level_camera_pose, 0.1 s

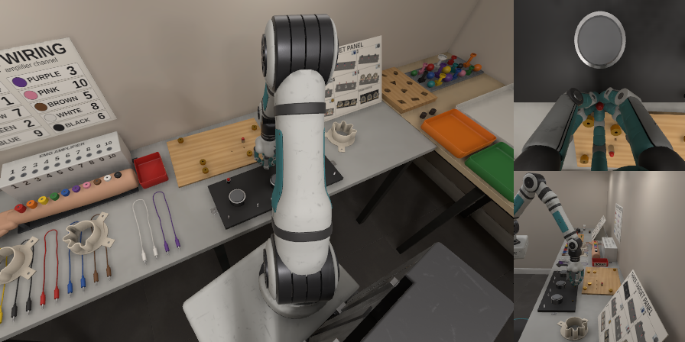R 44 772 609, 0 100 0, -88 0 48, 10, tips 0 -12 146, 12 -4 146, 8 10 146, -8 11 146, -12 -3 146. Base. Head -37 54. Camera 816, 0 81 59, 100 0 0
R511693402500600500412500548010t500500500i500500500m500500500r500500500l500500500 B500500500 E500500

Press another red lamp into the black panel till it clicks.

Rt500519487i474508480m482477478r518478479l525508481 E501499
